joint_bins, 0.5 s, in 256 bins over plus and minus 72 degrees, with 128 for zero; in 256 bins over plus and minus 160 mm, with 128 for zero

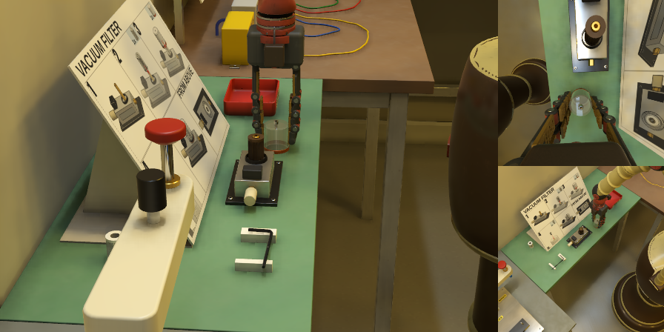R joints -24 16 33 103 0 28 -80, 480 201 39, -1 0 -100, 97 24 -1, 42. Torso joints 255. Camera 76 1458 616, 31 -84 -44, -94 -33 -1

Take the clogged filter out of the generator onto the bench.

128 128 128 128 128 128 128 104 128
